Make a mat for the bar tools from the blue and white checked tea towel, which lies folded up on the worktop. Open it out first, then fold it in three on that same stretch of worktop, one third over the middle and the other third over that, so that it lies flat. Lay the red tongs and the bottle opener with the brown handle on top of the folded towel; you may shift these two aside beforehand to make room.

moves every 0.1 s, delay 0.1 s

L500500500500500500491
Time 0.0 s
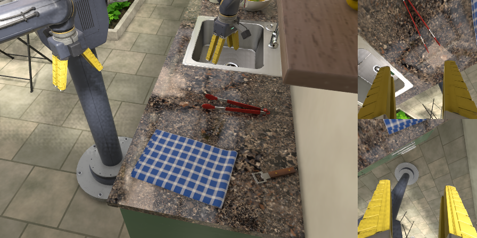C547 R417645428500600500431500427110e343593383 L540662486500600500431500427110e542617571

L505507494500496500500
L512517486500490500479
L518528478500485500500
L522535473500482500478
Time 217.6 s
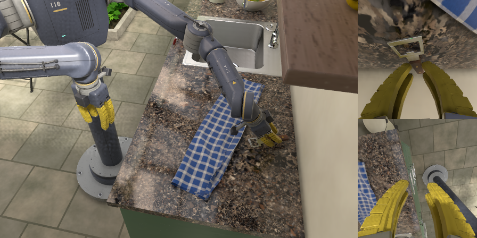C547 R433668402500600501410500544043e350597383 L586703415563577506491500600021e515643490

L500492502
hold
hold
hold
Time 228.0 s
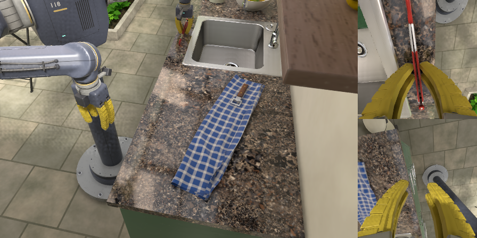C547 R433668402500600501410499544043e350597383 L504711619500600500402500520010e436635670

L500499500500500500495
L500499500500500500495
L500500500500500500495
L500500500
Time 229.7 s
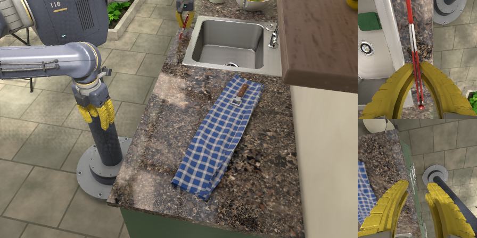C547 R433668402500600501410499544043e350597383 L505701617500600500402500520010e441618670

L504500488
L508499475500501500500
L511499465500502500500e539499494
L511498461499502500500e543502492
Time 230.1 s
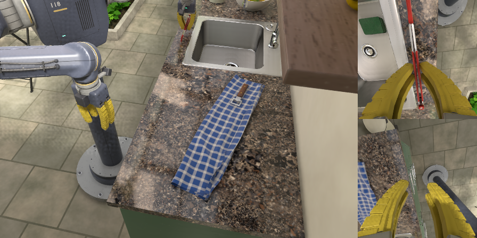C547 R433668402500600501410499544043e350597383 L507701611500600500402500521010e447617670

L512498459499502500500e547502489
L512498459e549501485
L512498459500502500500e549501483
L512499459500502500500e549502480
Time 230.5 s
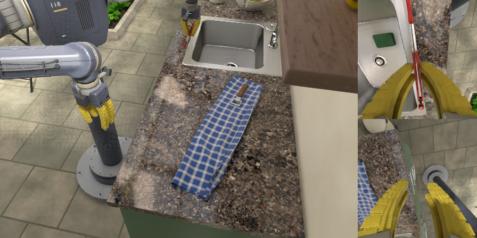C547 R433668402500600501410499544043e350597383 L512700593500600500403500523010e467617665

L512499459499502500500e548503477
L512498458499502500500e546503475
L510498458499502500500e545504473
L509499458499502500500e544505470
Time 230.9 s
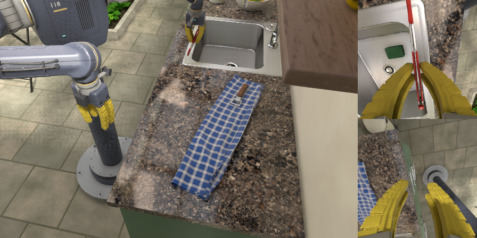C547 R433667402500600501410499544043e350597383 L518700575500600500403500526010e488618656

L508499457499502500500e543506467
L507499455500502500500e543507463
L506499453500503500500e542508460
L504499452
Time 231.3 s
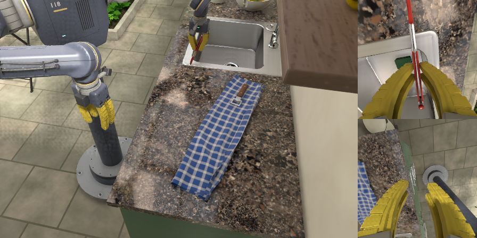C547 R433668402500600501410499544043e350597383 L521699556500600500404500529010e507621641

L503499453499502500500
L502499453499503500500
L502499453499503500500
L502499452499502500500
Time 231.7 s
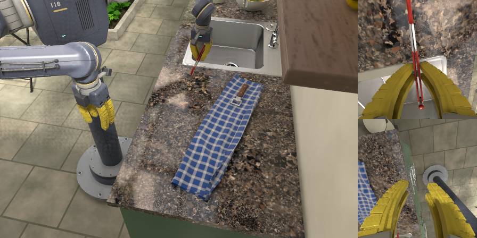C547 R433668402500600501410499544043e350597383 L523699535500600500405500533010e524624623

L502499452500502500500
L502499453500503500500
L502499453
L502499453499502499500e516501452
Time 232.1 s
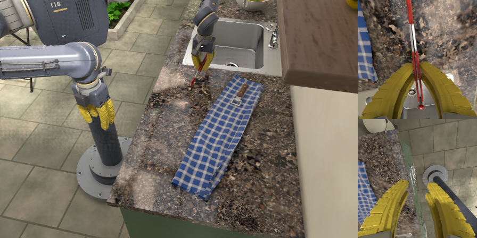C547 R433668402500600501410499544043e350597383 L524699515500600500407499536010e535627602

L502499453499502499500
L503499452499503500500
L503500453
L503499453499502500500
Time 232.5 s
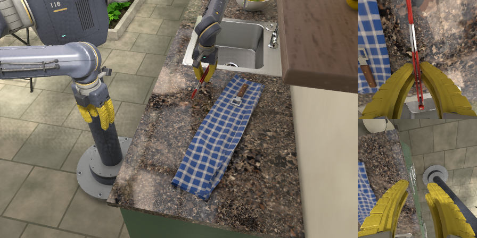C547 R433667402500600501410499544043e350597383 L525699494500600500408500539010e541628581

L504499454499502499500
L505500455
L505500455
L505500456499501500500
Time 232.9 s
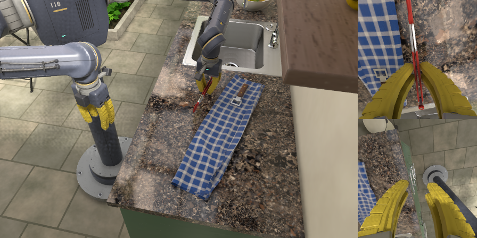C547 R433668402500600501410499544043e350597383 L527699474500600500409500541010e543629561

L505500456
L505501456499501499500
L505500455500501499500
L506500455
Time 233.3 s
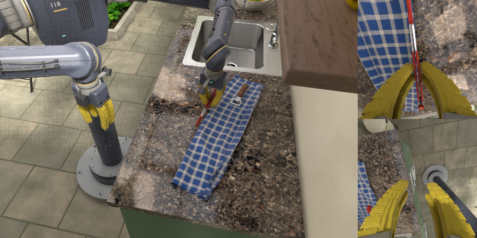C547 R433668402500600501410499544043e350597383 L529699455500600500409500542010e541630542

L506500455499501500500
L506501456
L506501456499501499500
L506502458
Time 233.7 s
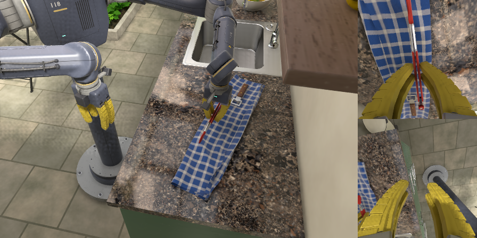C547 R433668402500600501410499544043e350597383 L532699436499600500410499543010e536631523

L504507468
L503513479
L502515490
L501514498
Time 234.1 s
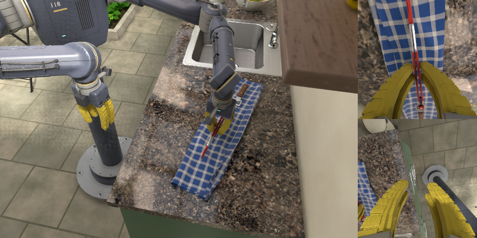C547 R433668402500600501410499544043e350597383 L534703423500600500410500544010e530634509

L501508501
L501503501
hold
hold
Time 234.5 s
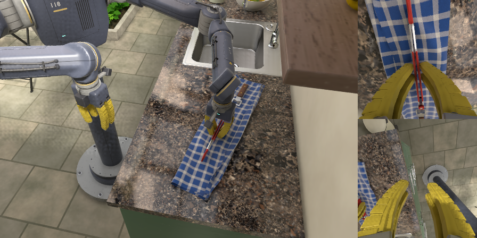C547 R433668402500600501410499544043e350597383 L534706423500600500410500544010e529637509

L500500500500500500529
hold
hold
hold
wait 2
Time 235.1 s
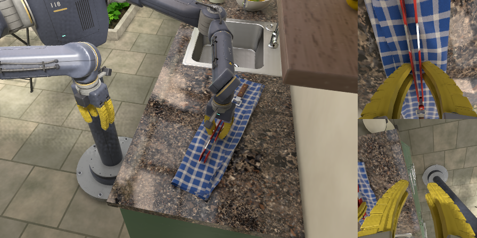C547 R433668402500600501410499544043e350597383 L534707423500600500410500544026e529637509

hold
hold
hold
L500504500
L500508500
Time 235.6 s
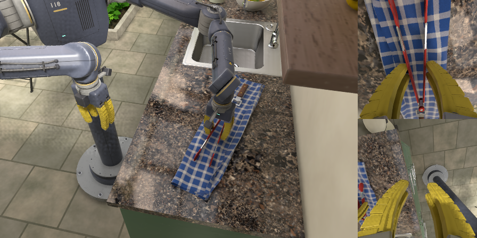C547 R433668402500600501410499544043e350597383 L534707423500600500410500544039e529637509

L500507500
hold
hold
hold
hold
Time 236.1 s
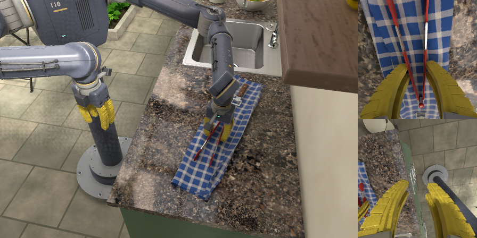C547 R433668402500600501410499544043e350597383 L534709423500600500410500544039e529638508

L500499500500500500528
hold
L500500500
hold
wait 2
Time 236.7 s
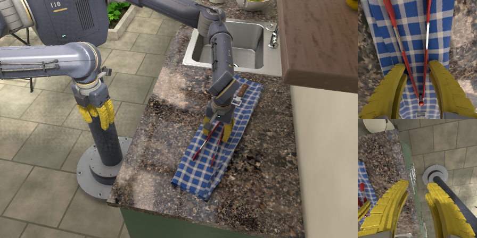C547 R433668402500600501410499544043e350597383 L534709423500600500410500544061e529638508

hold
hold
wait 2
L500490500
L500479500
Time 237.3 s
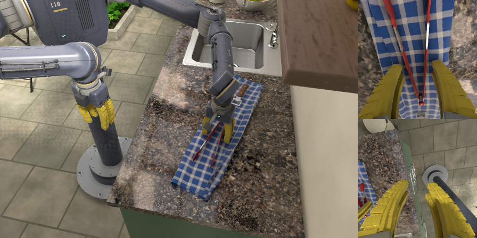C547 R433668402500600501410499544043e350597383 L534709423500600500410500544068e529638508

L500470500
L499468501
L497466505
L493467511
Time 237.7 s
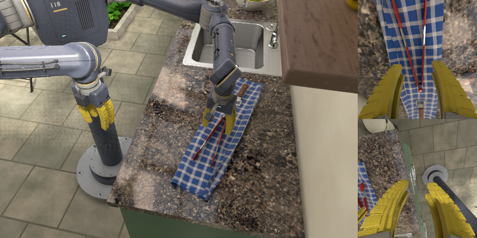C547 R433668402500600501410499544043e350597383 L534696423500600499410501544068e530632509

L482470525
L472474539
L467477547
L465481549
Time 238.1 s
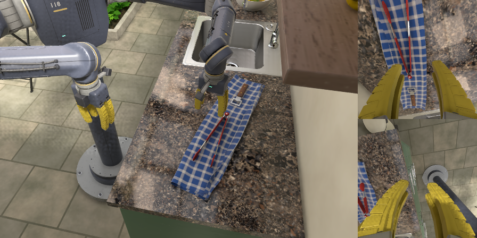C547 R433668402500600501410500544043e350597383 L525683436501600499410502544068e535623519

L464483550
L463483550
L464483550
L464483550
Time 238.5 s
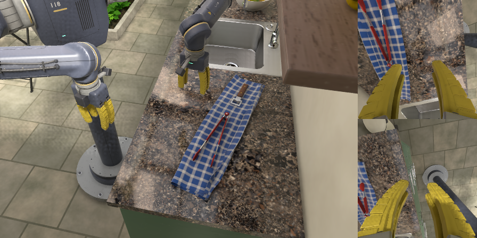C547 R433668402500600501410500544043e350597383 L509676457501600499410502544068e540615536

L464483550
L464484549
L468486543
L474488535
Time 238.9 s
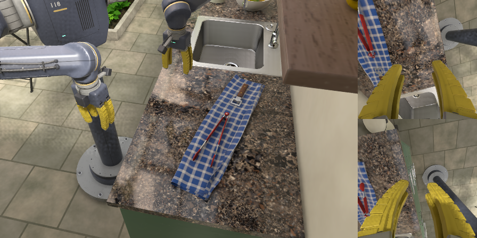C547 R433668402500600501410500544043e350597383 L494668478501600498410502544068e541608549

L485493521
hold
hold
hold
